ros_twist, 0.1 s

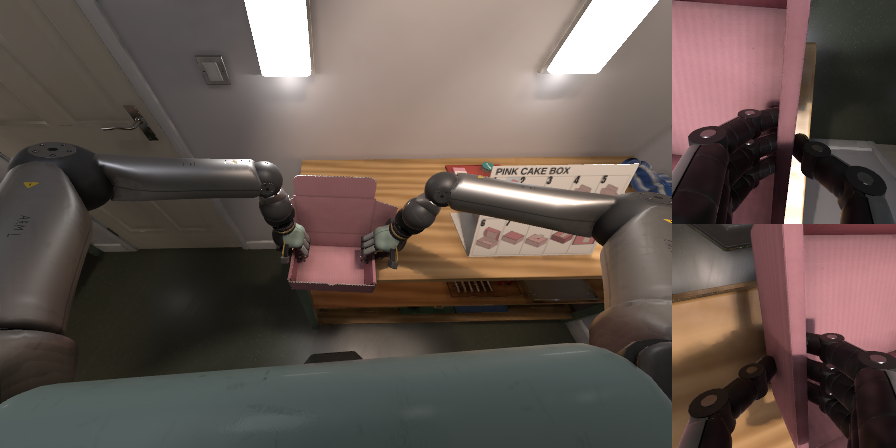R 455 -142 868, 5 35 -94, 11 93 35, 14, tips 0 -14 148, 23 17 144, 0 17 144, -23 17 144. L 483 97 862, -1 -7 -100, 11 99 -7, 4, tips 0 13 144, 23 -9 146, 0 -9 146, -23 -9 146. Base. Head -4 54. Camera 127 -6 1501, 59 -4 -81, -7 -100 0

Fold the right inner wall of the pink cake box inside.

right_twist: {linear: {x: 0.000, y: 0.000, z: 0.000}, angular: {x: 0.00, y: 0.00, z: 0.00}}
right_gripper: {position: 0.000}
right_thumb: {thumb_x: 0.000, thumb_y: 0.046, thumb_z: -0.030}
right_index: {index_x: 0.000, index_y: -0.012, index_z: -0.008}
right_middle: {middle_x: 0.000, middle_y: -0.012, middle_z: -0.008}
right_ring: {ring_x: 0.000, ring_y: -0.012, ring_z: -0.007}
left_twist: {linear: {x: 0.000, y: 0.000, z: 0.000}, angular: {x: 0.00, y: 0.00, z: 0.00}}
left_gripper: {position: 0.000}
left_thumb: {thumb_x: 0.000, thumb_y: 0.000, thumb_z: 0.000}
left_index: {index_x: 0.000, index_y: 0.000, index_z: 0.000}
left_middle: {middle_x: 0.000, middle_y: 0.000, middle_z: 0.000}
left_ring: {ring_x: 0.000, ring_y: 0.000, ring_z: 0.000}
cmd_vel: {linear: {x: 0.000, y: 0.000}, angular: {z: 0.00}}
head: {pan: 0.00, tilt: 0.00}
